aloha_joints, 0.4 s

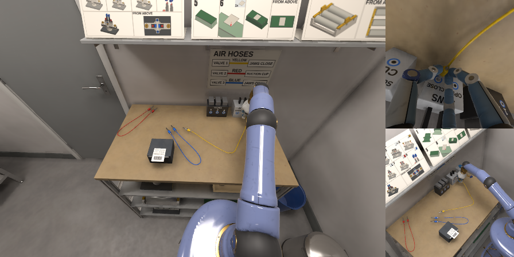R joints 8 62 -16 46 23 58 -112, 745 -154 53, 29 2 -96, 3 100 3, 7, tips 0 -24 146, 5 1 147, -6 1 148. Torso joints 530. Base. Camera 20 154 694, 68 3 -73, 4 -100 0
[0.147, 1.090, -0.280, 0.805, 0.402, 1.010, -1.958, 0.05, 0.000, -0.024, 0.146, 0.005, 0.001, 0.147, -0.006, 0.001, 0.148, 0.530, 0.000, 0.000, 0.000]

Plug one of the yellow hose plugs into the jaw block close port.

[0.155, 1.127, -0.280, 0.732, 0.400, 1.040, -1.942, 0.10, 0.000, -0.010, 0.140, -0.015, -0.009, 0.133, 0.016, -0.009, 0.133, 0.530, 0.000, 0.000, 0.000]
